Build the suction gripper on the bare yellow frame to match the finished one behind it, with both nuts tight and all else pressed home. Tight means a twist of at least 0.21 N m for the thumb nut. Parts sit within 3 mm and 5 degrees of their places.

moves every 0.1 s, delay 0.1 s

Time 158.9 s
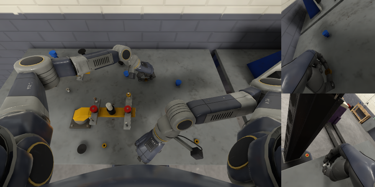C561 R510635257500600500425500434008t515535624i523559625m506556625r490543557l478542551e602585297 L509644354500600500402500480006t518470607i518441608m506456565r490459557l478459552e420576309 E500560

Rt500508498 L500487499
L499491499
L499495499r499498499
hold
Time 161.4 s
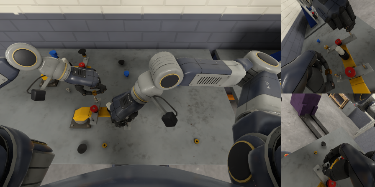C560 R489606281497600498407496464007t515535624i523559625m506556625r490543556l478542551e587573312 L454609309501600501402502481007t518470607i519441608m506455563r490457556l478458551e376561249 E500560

L499502499e499502498
L501500500500500500500
hold
hold
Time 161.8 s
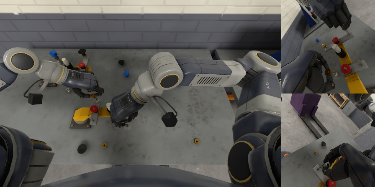C560 R489606281497600498407496464007t515535624i523559625m506556625r490543556l478542551e587573311 L453611308501600500402501481007t518470607i519441608m506455563r490457556l478458551e375562248 E500560

hold
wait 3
R502502499 L502502498
R502503499 L503505498
R501503499 L502504498
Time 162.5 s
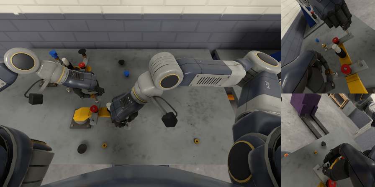C560 R489607281497600498407496464007t515535624i523559625m506556625r490543556l478542551e588573311 L453611308501600501402501481007t518470607i519441608m506455563r490457556l478458551e375562248 E500560

R501503499 L501502499
R501502499 L501502499
R501502499
L501501499
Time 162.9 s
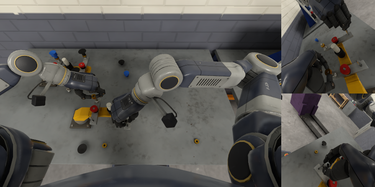C560 R489608281497600498407496464007t515535624i523559625m506556625r490543556l478542551e588574311 L454613308501600500402501481007t518470607i519441608m506455563r490457556l478458551e376563248 E500560

R500502499t501508498i500497500 L501501499
R500502499 L500502499
R501502498 L500502499
R501502499 L501502499
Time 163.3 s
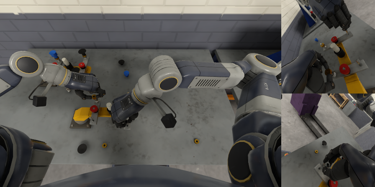C560 R489609281497600498407496464007t516536624i524560626m506556625r490543556l478542551e588575311 L454614308501600501402502481007t518470607i519441608m506455563r490457556l478458551e376564248 E500560

R501503499 L501502499t499499499
Le499498500
hold
hold
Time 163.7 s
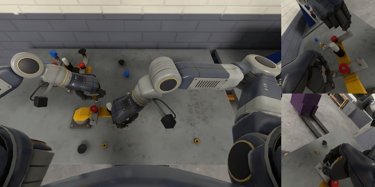C560 R489610281497600498407496464007t516536624i524560626m506556625r490543556l478542551e588575310 L454615308501600500402502481007t517470607i519441608m506455563r490457556l478458551e376564248 E500560

R501506498 L500504499
R501512498 L500508498i501504497
R501513498 L500507499t500499500i500502499
R501512498 L500503499t500501500i500499500
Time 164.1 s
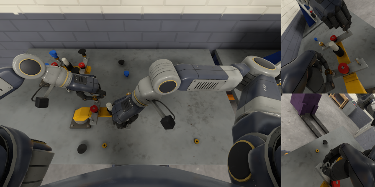C561 R489613281496600498407496464007t516536624i524559626m506556625r490543556l478542551e588578309 L454617307501600500402501481007t517470607i519441608m506455563r490457556l478458551e376565248 E500560

R500510498 Lt500503500i500498500
R500508499t500505498i499497499 L501498499t500504501i500497500
R501504499t500502500i500499500m500499500 L501490500t500505501i500496500
R501502499t500499500i500501500m500501500 L503483502t500504500i499492500m500501505r500502504l500501504
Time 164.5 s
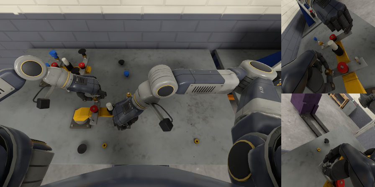C560 R489617281497600498407496464008t515535624i524559626m506556625r490543556l478542551e589580309 L454617308501600500402501481012t517473607i518438608m506455563r490457556l478458551e376564248 E500560

Rt500498500i500503500m500503500 L508489513500499500500t500501499m500502507r500501503l500501503e502491520
R501498499t500497500i500504500m500504500 L514500526500498500500m500502507r500502507l501502506e505495534
R501488499t500496500i500505500m500505500e500491503 L519508536500497500500i499499499m500500506r500501504l500500503e508501544
R500477499500501501500t500494500i500505500m500508500r500498503l501498502e498485506 L522511541500496500500m500499504r500500504l500500503e514504545
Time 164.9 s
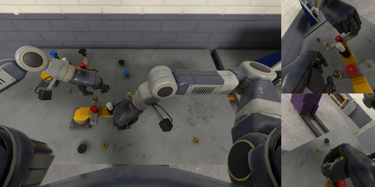C560 R489617281497600498407496464014t515532625i524563626m506560626r490543556l478542551e589578309 L457614316501600500402501479016t517475607i518430608m506458570r490459561l478460555e377563261 E500560

R497471497500506500500r500499503l500499503 L521512543501496500500m500499503r500500502l500500502e517503546
R494473494500511500500r500498507l500498506 L521512543501496500500r500500502
R487483490500514499500 L520511543501496501500r500500502
R480494487500516499500r499500504l500500503 L521511543500496501500r500500502l501500501
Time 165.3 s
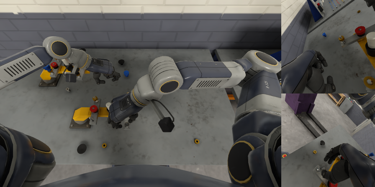C561 R487605280496600499403496475025t515527625i524567626m506567625r490541562l478540556e584570313 L466619335501600500404501473017t517475607i517431607m506457574r490459564l478460558e385564280 E500560

R477502486501517500500r500500502l501500502 L521512543500495500500e526505536
R478508487501518500500r500500502 L520512543501495500500r500501501e528506533
R479511486500518500500 L519513541501496500500l500501501e529508530
R479512486500517500500r500499501l500500501 L518513537501497500500e528508526
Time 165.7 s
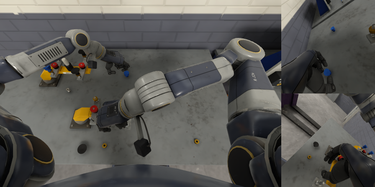C561 R477608274498600500400498501025t515527625i524567626m506567625r490541565l479539559e566567319 L474625354500600499405500467017t517475607i517431607m506457574r490459566l479460559e397568295 E500560

R480513488500517500500 L513514526501497500500
R481515489500518500500 L507514514
R483519489500518500500 L503509504
R486521490500517500500e465514494 L501502500
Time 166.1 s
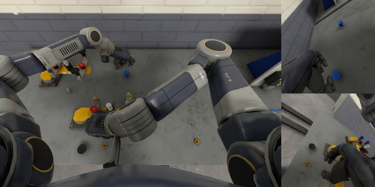C561 R468614269498600501404498526025t515527625i524567626m506567625r490540566l478539559e547571318 L479631364501600499407500464017t517475607i517431607m506457574r490460566l478461560e403571300 E500560

R489523492500517500500e469513492
R491524494500518500500e472515491
R493525495500518500500
R495526495500517499500
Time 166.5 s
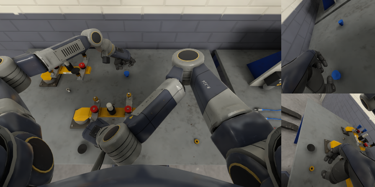C560 R464623267499600501412499548025t515527625i524567626m506567625r490540566l478539559e537576315 L479631365501600500407501464017t517475607i517431607m506457574r490460566l478461560e403571300 E500560

R497527496500517499500
R498526497500517500500
R499523498500514500500e490515490
R500519498500510500500e493509493
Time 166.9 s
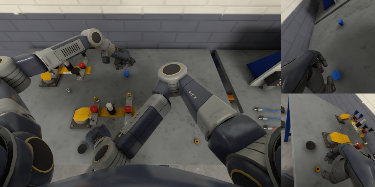C561 R462636265500600500429500571025t515527625i524567626m506567625r490540566l478539559e528587308 L479631365501600500407501464017t517475607i517431607m506457574r490460566l478461560e403571300 E500560

R500511499
R501503499
R501500499500500500500
R501499499
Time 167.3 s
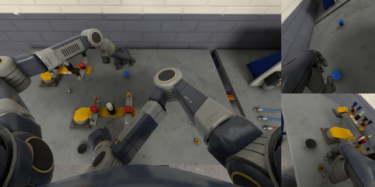C561 R461640265500600500434500575025t515527625i524567626m506567625r490540566l478539559e527588307 L479631365501600500407501464017t517475607i517431607m506457574r490460566l478461560e403571300 E500560

Li500500501
Lt500502504i500496506m500500504
Lt501512513i501485515m499498521
Lt502523517i504472516m498478542
Lt501531512i506470509m500445545
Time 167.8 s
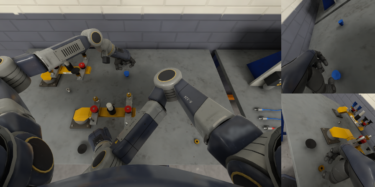C561 R461640265500600500434500575025t515527625i524567626m506567625r490540566l478539559e527588307 L479631365501600500407501464037t518487619i518414623m505454597r490460566l478461560e403571300 E500560

Lt500526504i505483503m501446529
Lt497514499i503495500m502459508
Lt497506499i502498500m501482500
hold
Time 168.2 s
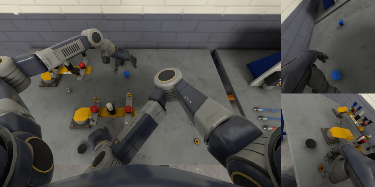C561 R461640265500600500434500575025t515527625i524567626m506567625r490540566l478539559e527588307 L479631365501600500407501464096t517511623i523397625m506396625r490460566l478461560e403571300 E500560

hold
Rt500499500i500502500 Li500499500
Rt500492501i499510502m499494496
Rt499478502i497523502m499479478
Rt500471500i494531499m499477461
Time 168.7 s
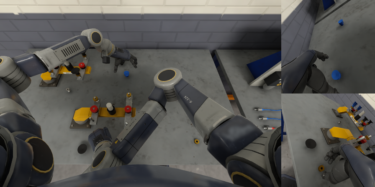C561 R461640265500600500434500575034t515518626i523578628m504558619r490540566l478539559e527588307 L479631365501600500407501464096t516513623i524395625m506394626r490460566l478461560e403571300 E500560

Rt500472498i495528497m502485458
Rt501480496i494517496m501497472
Rm500500488
Rm500500496
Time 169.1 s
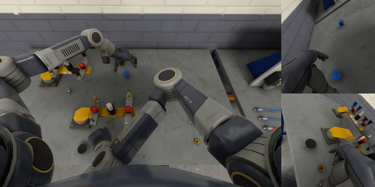C561 R461640265500600500434500575070t515490623i516605624m506544576r490540566l478539559e527588307 L479631365501600500407501464096t516513623i524395625m506394626r490460566l478461560e403571300 E500560

Rm500500498
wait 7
R501501499t500508502i500497501
R501502499t500516501i500489502
R501503499t500517497i500489501
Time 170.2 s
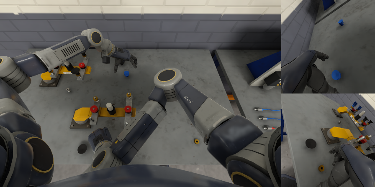C561 R461641265500600500434500575063t515495624i515601625m506544574r490540566l478539559e527588307 L479631365501600500407501464096t516513623i524395625m506394626r490460566l478461560e403571300 E500560

R501504499t500513494i500488499
R501505499t500511486i500489491
R501505499t500510486i500486484
R501506499t501512489i501488485
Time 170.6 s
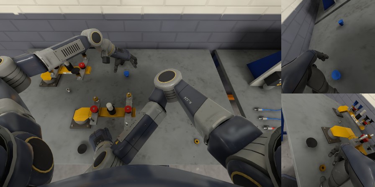C561 R461643265500600500434500575038t516511614i515586620m506544574r490540566l478539559e527589307 L479631365501600500407501464096t516513623i524395625m506394626r490460566l478461560e403571300 E500560

R502507499t500506495i501490491
R501507499i501492497
R501508499t500504499i500497499
R501508499t500501499i500499499
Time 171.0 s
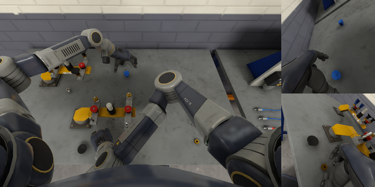C561 R462646265500600500434500575024t516519607i517572608m506544574r490540566l478539559e528590306 L479631365501600500407501464096t516513623i524395625m506394626r490460566l478461560e403571300 E500560

R501508500t501503499i501497499m500500498r500500499l500500499
R501509499t500499500i500499500m501500500r500500501l501500500
R501509499t501500500i500497500m500500499r500500499l501500499e500501500
R501506499t500502501i500497501m500500501r500500501l500500501
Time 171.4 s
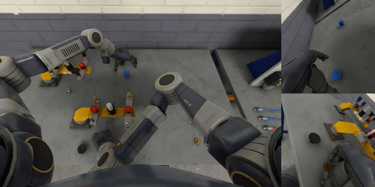C561 R462650265500600500434500575021t516521606i517571607m507544573r490540566l479539559e528592306 L479631365501600500407501464096t516513623i524395625m506394626r490460566l478461560e403571300 E500560

R501503499t501511500i501489500
Rt501512500i502488500
R501501499t501510500i501492500
Rt500504500i500498500
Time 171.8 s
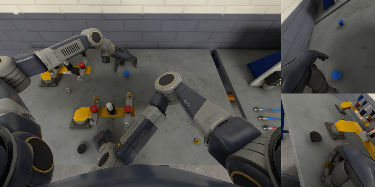C561 R462651265500600500434500575007t517531607i518561608m506544574r490540566l478539560e528592306 L479631365501600500407501464096t516513623i524395625m506394626r490460566l478461560e403570300 E500560

Rt500495499i500499499r500500499l501500499
Rt500497498i501496498m500500497r500500497l501500497
Rt500498498i501496498
Rt501503499i501495499m500500497r500500497l501500497
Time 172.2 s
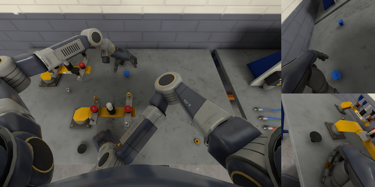C561 R462651265500600500434500575009t517528606i519559607m506544572r490540565l479539558e528592306 L479631365501600500407501464096t516513623i524395625m506394626r490460566l478461560e403571300 E500560

Rm500500497r500500497l500500498
R501498499t500504499i500496499m500500497r500500497l500500498
R500496499m500500497r500500497l500500498
R500492499i501495498m500500497r500500497l500501498
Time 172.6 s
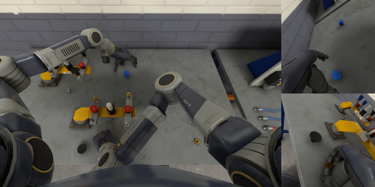C560 R462651265500600500434500575007t518530606i518559608m506544569r490540561l479539555e528592306 L479631365501600500407501464096t516513623i524395625m506394626r490460566l478461560e403571300 E500560

R501489499m500500497l500501498
R501486499m500500497r500501498l500501498
R501484499
R500484499m500501498r500501498l500501498e498492503
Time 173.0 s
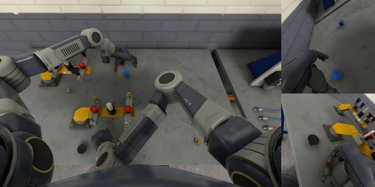C561 R462645265500600500434500575007t517530606i519559608m506544565r490540558l479541553e528591306 L479631365501600500407501464096t516513623i524395625m506394626r490460566l478461560e403571300 E500560

R501486499e497491502
R501489499
R501493499i500494497m500501499r499502499
hold
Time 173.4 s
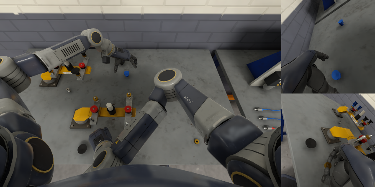C561 R462640265500600500434500575007t517530606i519559608m506545563r490541556l478541551e527588307 L479631365501600500407501464096t516513623i524395625m506394626r490460566l478461560e403571300 E500560

hold
hold
hold
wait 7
R503484500 L501501499t499493502i500503501m500502500
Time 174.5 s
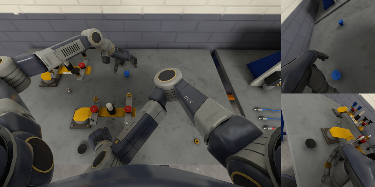C561 R462640265500600500434500575008t517530606i518559608m506546563r490542556l478542551e527588307 L479631365501600500407501464096t516513623i524395625m506394626r490460566l478461560e403571300 E500560

R506469502t500504498i502491496 L501502499t499484502i500511501m500511500
R514459506t500506497i502490494e507483510 L501504499t500484501i500512500m500512499
R523455511500500501500i502489494e516480513 L501505499t500489500i500509500m500511500
R532458516t500508496i502487494e529482516 L501506499t500491499i500509499m500512500
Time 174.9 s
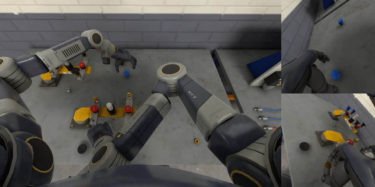C560 R467624269499600500434499575007t518530607i518559608m506545563r490542556l478542551e530582311 L479633365501600500407501464074t515496625i524408626m506406625r490460566l478461560e404572300 E500560

R539465520501501500500e538477518 L501506499t500488500i500511500m500512500
R542471521e547469519 L501507499t500493500i500511500m500512500
R539476520500500500500e553461515 L501508499t500495500i500505500m500505500
R530489515e548473508 L501510499t500497500i500505500m500505500
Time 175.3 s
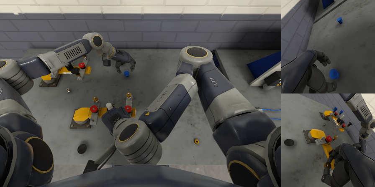C561 R483611278498600501435498576007t518530608i518559609m506546563r490542556l478542551e549569319 L479637365501600500407501464052t515487624i524420626m506419625r490460566l478461560e404574300 E500560

R520501510 L501510499i500503500
R510503504 L500510499t500498500
R503501500 L500510499t500498500i500503500m500503500
L500507499t500490500i500511500m500511500
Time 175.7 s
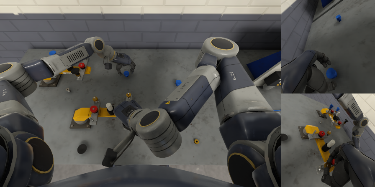C561 R488611281498600500435499576007t518530608i518559609m506546563r490542556l478542551e557567319 L479641365501600500407500464047t515484624i524423626m506422625r490460566l478461560e404576300 E500560

R500500499 L500503499t500489500i500512500m500512500
Lt500489500i500513500m500512500
L501500499t500489500i500506500m500505500
Lt500501500i500501500
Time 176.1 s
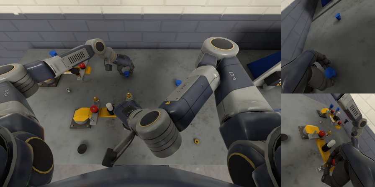C561 R488611281499600500435499576007t518530608i518559609m506546563r490542556l478542551e558567319 L479643365501600500407501464025t515475625i524435626m506434626r490460566l478461560e405577300 E500560

L500500499500500501500t501494498i499504498m500503498r500500499
Lt501488496i499508497m500506497r500500497l501499498
L501499499t502482495i499509497m500507497
L501495499r500500497l501499497
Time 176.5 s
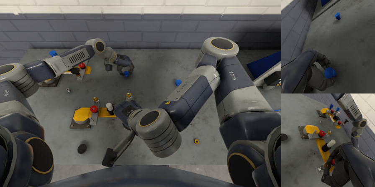C561 R488611281499600500435499576007t518530608i518559609m506546563r490542556l478542551e558567319 L479643365500600500407500464023t515474624i524436625m506435625r490460564l479460558e405577300 E500560

L501491498t502483495i499509498m500507498r500500497
L501486499l501500498
L501483499r500500497l500500498e498489502
L501481499e498488502
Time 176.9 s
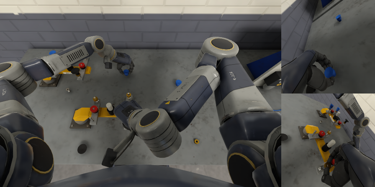C561 R488611281499600500435499576007t518530608i518559609m506546563r490542556l478542551e558567319 L479637365500600500407500464023t515473624i525436626m507435625r490460561l479460555e404574300 E500560

Rt499508495i503487492 L500482499i498510497m499509497r500499497l500500498e498490501
L500486499
L500491499m499508497r500499497l500499498
L501495499
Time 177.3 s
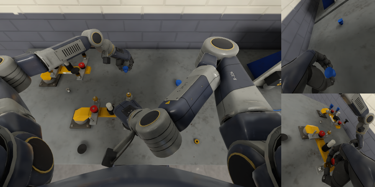C561 R488611281499600500435499576006t517531607i522559609m506546563r490542556l478542551e558567319 L479632365500600500407500464022t515473624i524436626m506435625r490459558l479460553e403570300 E500560

hold
Lr500499499l500499498
hold
L500498497
R501502499501500500500 L496490488r500499499
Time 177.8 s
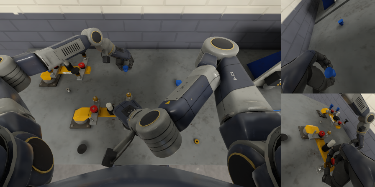C561 R488611281499600500435499576006t517531607i522559609m506546563r490542556l478542551e558567319 L479631364500600500407500464022t515473624i524436626m506435625r490458556l478458551e403570300 E500560

R502503499501500499500 L491482478
R501503499t501507496 L484477467e474486478
R500502499 L480476458e469482471
R500502499 L478475454e469483466
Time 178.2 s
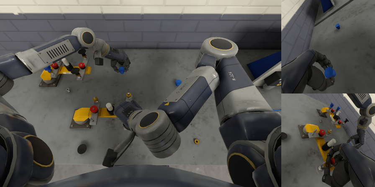C561 R489612281500600501435499576006t517531607i522559609m506546563r490542556l478542551e557568319 L473622351500600501407500464022t515473624i524436626m506435625r490457556l478458550e392564291 E500560

R501502499 L479475453e472487463
R501501499e504498500 L480475454e475487461
R501502499 L480477454e477488459
R501502499 L480477454e480489456
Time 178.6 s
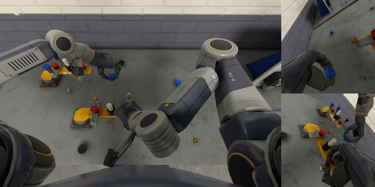C560 R489614282500600501435499576006t517531607i522559609m506546563r490542556l478542551e558568319 L464612332500600501407500464022t515473624i524436626m506435625r490457556l478458550e381558273 E500560

R501502498t502507496 L480476454e483490453
R501503498 L480476455e486492451
R501503498 L481480458e490495451
L486491468e495499463
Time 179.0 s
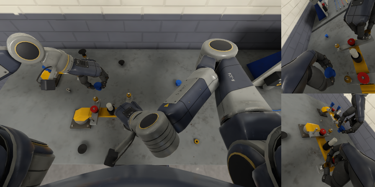C560 R489615282500600501435499576006t517531607i522559609m506546563r490542556l478542551e558569319 L456604315500600501407500464022t515473624i524436626m506435625r490457556l478458550e376556256 E500560

L492501479
L497502490
hold
hold
